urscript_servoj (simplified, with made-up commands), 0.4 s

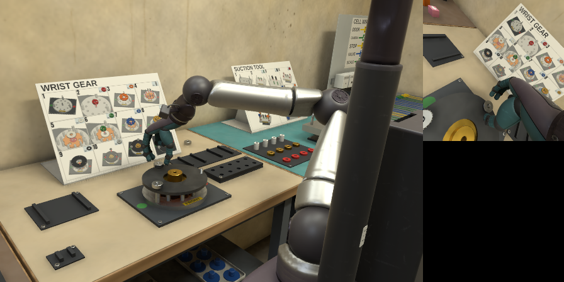R joints 61 55 105 102 -72 63 35, 537 57 937, 0 0 -100, 96 29 0, 41, tips 15 19 124, 23 74 125, 6 75 125, -10 40 66, -21 39 59. Torso joints 498. Base. Camera -242 604 1338, 68 -65 -34, -68 -73 5
servoj([1.0635, 0.9515, 1.8320, 1.7860, -1.2603, 1.1070, 0.6085])
rq_move(147)
set_thumb([0.015, 0.019, 0.124])
set_index([0.023, 0.074, 0.125])
set_middle([0.006, 0.075, 0.125])
set_ring([-0.010, 0.040, 0.066])
set_little([-0.021, 0.039, 0.059])
set_torso([0.498])
set_base([0.000, 0.000, 0.0000])

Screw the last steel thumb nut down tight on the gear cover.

servoj([1.0924, 1.0020, 1.8174, 1.6230, -1.2519, 1.1592, 0.4536])
rq_move(148)
set_thumb([0.015, 0.018, 0.124])
set_ring([-0.010, 0.041, 0.066])
set_little([-0.021, 0.039, 0.060])
set_base([0.000, 0.000, 0.0004])
